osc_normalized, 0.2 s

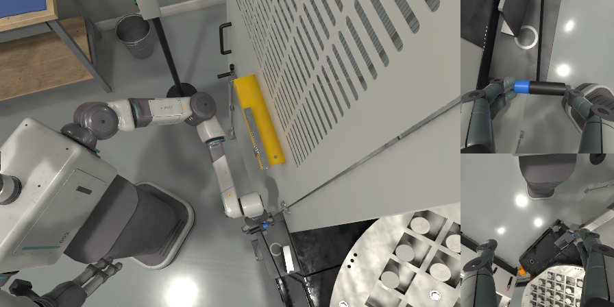R 329 -71 656, 0 0 -100, 0 100 0, 126, tips 0 -75 146, 12 74 147, -12 74 147. L 589 264 31, 31 -17 -94, -61 -79 -5, 73, tips 0 49 145, 12 -41 147, -12 -41 147. Camera 519 156 1270, -15 26 -96, 87 49 -1

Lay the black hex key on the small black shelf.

[0.000, 0.000, 0.000, 0.000, 0.000, 0.000, -1.00, 0.000, 0.000, 0.000, 0.000, 0.000, 0.000, 0.000, 0.000, 0.000, 0.018, 0.016, -0.083, -0.028, 0.030, 0.000, 0.07, 0.000, 0.000, 0.000, 0.000, 0.000, 0.000, 0.000, 0.000, 0.000]
